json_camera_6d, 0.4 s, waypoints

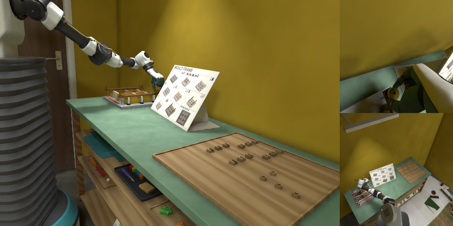R -79 -151 1449, -5 96 26, 94 13 -30, 11, tips 16 29 124, 17 66 126, 7 45 63, -10 42 56, -22 42 51. Base. Camera 1126, 5 -96 -27
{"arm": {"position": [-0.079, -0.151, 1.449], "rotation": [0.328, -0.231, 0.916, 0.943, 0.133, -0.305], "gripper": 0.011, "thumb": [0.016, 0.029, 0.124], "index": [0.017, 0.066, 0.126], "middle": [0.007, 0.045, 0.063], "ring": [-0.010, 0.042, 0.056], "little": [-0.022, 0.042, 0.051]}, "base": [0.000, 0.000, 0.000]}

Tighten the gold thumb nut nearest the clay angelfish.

{"arm": {"position": [-0.077, -0.150, 1.448], "rotation": [-0.135, -0.269, 0.954, 0.990, 0.010, 0.143], "gripper": 0.023, "thumb": [0.015, 0.020, 0.124], "index": [0.016, 0.073, 0.126], "middle": [0.007, 0.044, 0.069], "ring": [-0.009, 0.039, 0.059], "little": [-0.021, 0.039, 0.054]}, "base": [0.000, 0.000, 0.000]}
